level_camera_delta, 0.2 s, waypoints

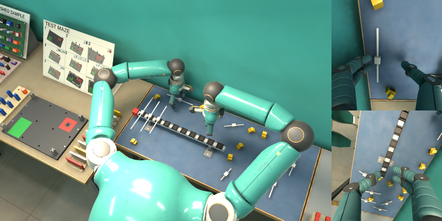R 115 1092 671, -1 100 0, 9 0 100, 24, tips 0 -21 146, 12 20 147, -12 20 147. L -9 1231 918, 0 100 0, -49 0 -87, 65, tips 0 41 146, 12 -41 147, -12 -41 147. Base. Camera 1262, -4 82 57, 100 5 0

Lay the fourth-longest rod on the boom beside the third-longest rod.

R500500499500500500501t500501500i500499500m500500500 L500510500500501500491t500496500i500505500m500505500 B500501500
